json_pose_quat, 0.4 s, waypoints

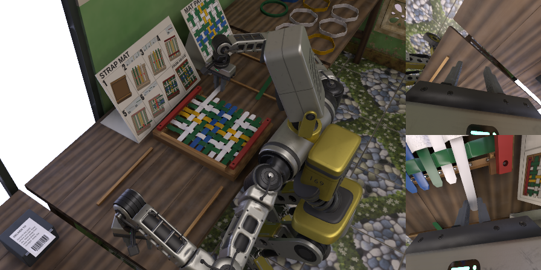R 465 -185 51, 0 0 -100, 100 3 0, 18. L 257 537 106, 0 0 -100, 88 48 0, 50. Base. Camera -202 878 1206, 38 -53 -76, -82 -58 0
{"right": {"position": [0.465, -0.185, 0.051], "rotation": [0.000, 0.698, 0.716, 0.000], "gripper": 0.018}, "left": {"position": [0.257, 0.537, 0.106], "rotation": [0.001, 0.508, 0.861, -0.002], "gripper": 0.050}, "base": [0.000, 0.000, 0.000]}

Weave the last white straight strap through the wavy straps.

{"right": {"position": [0.465, -0.175, 0.053], "rotation": [0.000, 0.698, 0.716, 0.001], "gripper": 0.014}}
